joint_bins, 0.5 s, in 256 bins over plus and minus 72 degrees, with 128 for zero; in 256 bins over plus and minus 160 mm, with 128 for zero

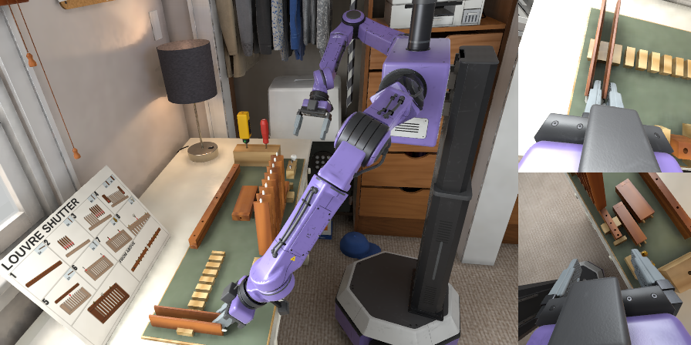R joints 114 28 61 124 -82 -29 20, 371 79 201, 7 64 -77, 99 -12 -1, 94. L joints 145 79 -32 63 45 -31 -95, 372 770 31, 63 15 -76, 23 -97 0, 15. Torso joints 766. Base. Camera 5 1208 746, 40 -77 -50, -91 -41 -9

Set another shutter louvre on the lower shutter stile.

128 128 128 128 128 128 128 255 127 129 130 127 127 128 129 1 128 128 128 128
